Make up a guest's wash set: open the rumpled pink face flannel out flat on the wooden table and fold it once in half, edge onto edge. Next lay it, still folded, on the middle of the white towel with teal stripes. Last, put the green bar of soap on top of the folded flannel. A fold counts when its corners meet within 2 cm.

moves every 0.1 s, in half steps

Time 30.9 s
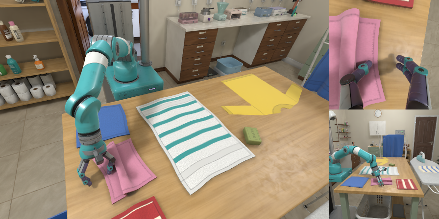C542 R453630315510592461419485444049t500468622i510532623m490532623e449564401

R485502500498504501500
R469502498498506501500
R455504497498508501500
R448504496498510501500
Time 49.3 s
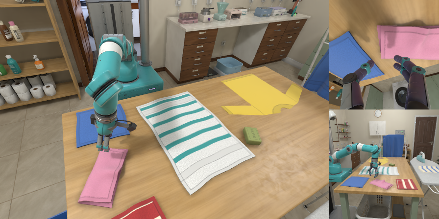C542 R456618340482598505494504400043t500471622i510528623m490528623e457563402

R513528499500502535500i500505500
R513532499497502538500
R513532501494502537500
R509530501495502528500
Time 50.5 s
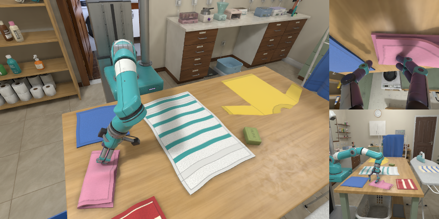C542 R450629336450587499513507401048t500468622i510530623m490531623e465570400

R473502488504478500500
R465502485503472501500i500502501
R456502480501464502500
R451502478500460500500i500503501
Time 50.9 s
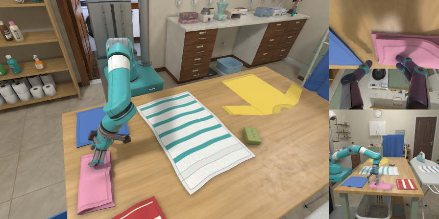C542 R443628332451587489535508407048t500468622i510530623m490531623e461565401

R450502476500460500500
R452502475500460500500
R452502475500460500500
R452502475500460500500
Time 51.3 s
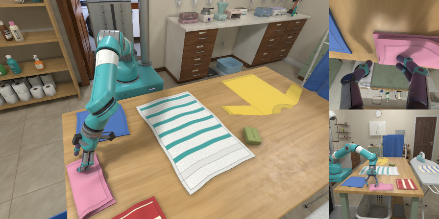C542 R433628327457587476560508421049t500468622i510532623m490531623e455560403

R451502473500460500500i500502500
R451502473501460502500
R453502472501460502500
R455502471500462500500
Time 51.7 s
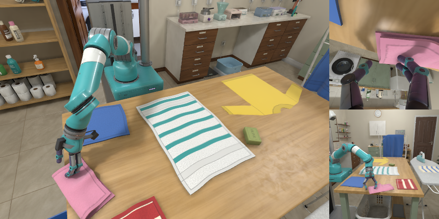C542 R423628321465587465580508441050t500468622i510534623m490531623e447559404

R458502474497464499500i500499501
R469500483496476495500
R483494490494488492500i500498501
R494490496493494488500i500497500
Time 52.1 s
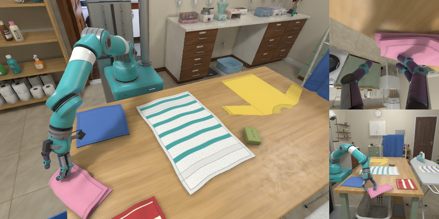C542 R418628318475587458589503454049t500468622i510533624m490531623e441559404

R497490499492498486500
R498492501495500489500
hold
hold
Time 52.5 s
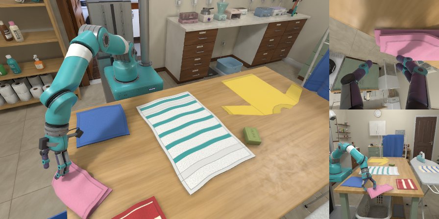C542 R418626318481587455589496454049t500468622i510531624m490531623e439557405

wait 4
R500502500499500494500
R498506501498502486500
R497508503496504476500
R495510504494504470500
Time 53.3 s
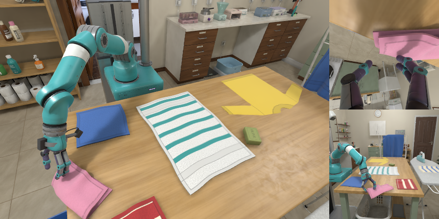C542 R418628318488588454587487453049t500468622i510531624m490531623e437557406

R494510502494504466500
R493512503493502464500
R494512502493500464500
R496512502492498466500
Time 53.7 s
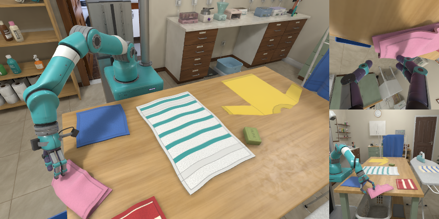C542 R417630319509586450580464452049t500468622i510531624m490531623e431559406

R500514500491498465500
R500516500489496465500
R500516500488494466500
R501512497488494466500
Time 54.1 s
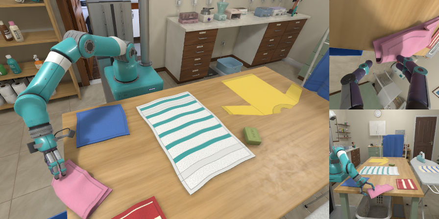C542 R418633319531577445570442458049t500468622i510531624m490531623e424564406

R504508494489494470500
R508506494491496473500
R508504494492498482500
R507500495495498489500
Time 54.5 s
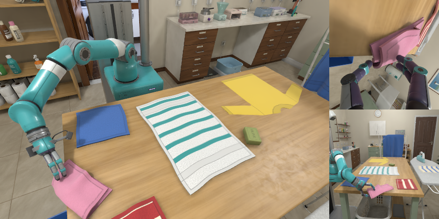C542 R419634317546566441558427464049t500468622i510531624m490531623e420570405

R506500498498498494500
hold
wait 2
Rt500505500i500495500m500495500
hold
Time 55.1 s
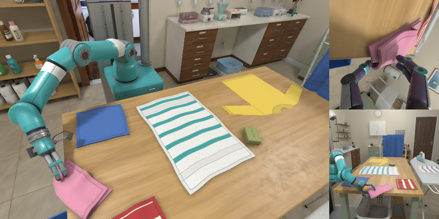C542 R420634317548564440557425465047t500469622i510531624m490531623e419571405

Rt500505500i500495500m500495500
Rt500505500i500494500m500495500
Rt500506500i500494500m500495500
Rt500506500i500494500m500495500
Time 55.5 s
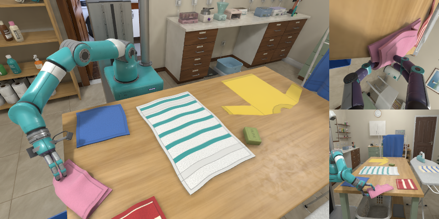C542 R420634317548564440557426465035t500475623i510524624m490525623e419571405

Rt500506500i500494500m500494500
Rt500506500i500494500m500494500
Rt500506500i500493500m500494500
Rt500506500i500493499m500494500
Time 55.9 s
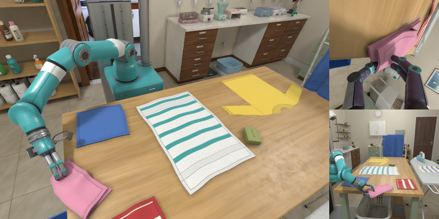C542 R420634317548564440557425465022t500482623i510520624m490519623e419571405

Rt500506500i500492499m500494500
Rt500506500i500492499m500494500
Rt500506500i500494499m500494500
Rt500506500i500497499m500494500
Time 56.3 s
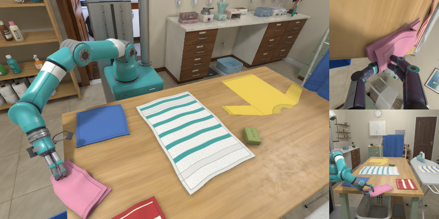C542 R420634317548564440557425465012t500488623i510518625m490512624e419571405

Rt500506499m500494499
Rt500507499m500494499
Rt500507499m500494499
hold
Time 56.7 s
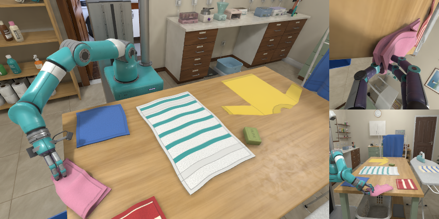C542 R420634317548564440557425465006t500493623i510520625m490508624e419571405

Rt500502499m500494499
Rm500493499
hold
Rm500492499
Rt500508497i500493498m500495498
Rt500514493i500488496m500490495
Rt500520489i500483494m500486492
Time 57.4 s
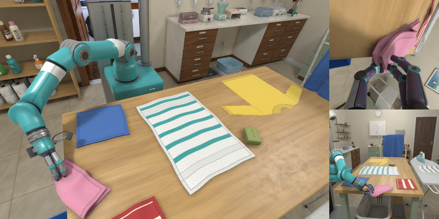C542 R420634317548564440557425465005t500492623i510519624m490505625e419571405

Rt500520489i500483494m500485492
hold
hold
R502498499501500502500
R504490498502500506500
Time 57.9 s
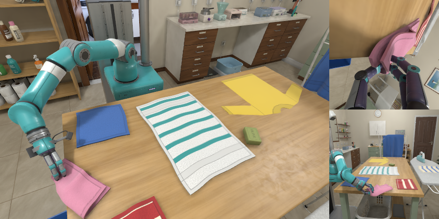C542 R420633317548564440557426465003t500494623i510517624m490506624e419571405

R507476497507498510500
R512460493509494516500
R519444494511494521500
R525432498511494526500
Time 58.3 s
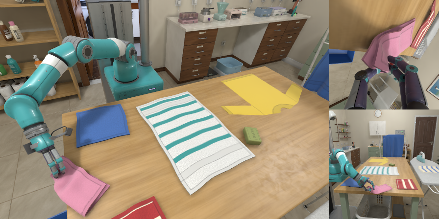C542 R422626316542573446566434463000t500494622i510512622m490506624e423566405

R533424501512490528500
R539420505510488528500
R544420511510486528500
R547420517508484529500
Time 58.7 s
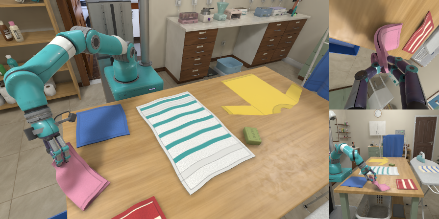C542 R430610317530584454580452465000t500494622i510512622m490506624e432558406

R549428522508482529500
R550436531507478527500
R551442537508476525500
R550446540508476525500
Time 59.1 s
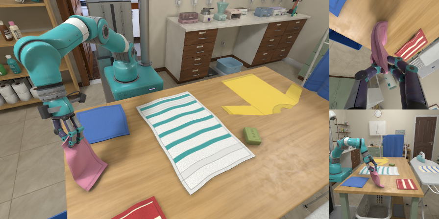C542 R440596324519591462592471476000t500494622i510512622m490505624e440550410

R549450538508474525500
R547452538508476523500
R538460532506480519500
R527472523504486514500
